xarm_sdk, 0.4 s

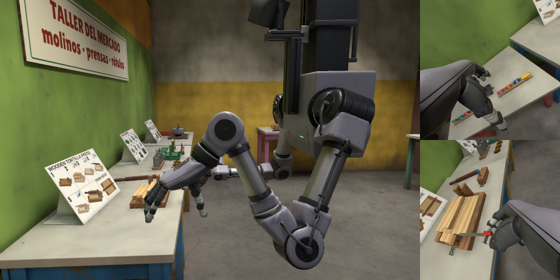R 496 -453 92, 79 24 -57, 2 -93 -37, 9, tips 15 34 124, 21 58 125, 5 58 125, -12 43 56, -28 40 51. L 464 308 302, 4 -1 -100, -100 0 -4, 96, tips 15 12 123, 26 -106 124, 5 -106 125, -16 -106 122, -40 -102 103. Base. Camera 409 882 566, -4 -99 -17, -100 4 -1
right.set_servo_cartesian([496.2, -453.0, 92.3, -147.0, -47.2, -24.3])
right.set_gripper_position(79)
right.move_thumb(15.4, 34.3, 123.8)
right.move_index(21.4, 58.1, 125.3)
right.move_middle(5.0, 58.2, 125.2)
right.move_ring(-11.8, 42.7, 55.7)
right.move_little(-27.8, 40.2, 50.8)
left.set_servo_cartesian([464.0, 307.9, 302.0, -178.0, -0.4, -90.1])
left.set_gripper_position(850)
left.move_thumb(15.1, 12.1, 123.1)
left.move_index(25.9, -105.6, 124.4)
left.move_middle(5.0, -106.4, 125.3)
left.move_ring(-16.1, -106.4, 121.7)
left.move_little(-39.7, -102.1, 103.1)
base.move(0.0, 0.0, 0.0)

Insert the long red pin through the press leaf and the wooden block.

right.set_servo_cartesian([509.3, -428.5, 50.3, -136.8, -51.4, -35.3])
right.set_gripper_position(0)
right.move_thumb(20.4, 68.7, 106.9)
right.move_index(19.4, 38.1, 115.3)
right.move_middle(5.0, 39.7, 115.1)
right.move_ring(-11.6, 42.5, 56.0)
right.move_little(-27.3, 39.4, 51.5)
left.set_servo_cartesian([464.0, 307.7, 301.9, -178.0, -0.5, -90.3])
left.move_thumb(15.0, 11.9, 123.1)
left.move_index(25.9, -105.4, 124.4)
left.move_middle(5.0, -106.2, 125.3)
left.move_little(-39.7, -102.0, 103.2)
base.move(0.0, -0.1, 0.0)
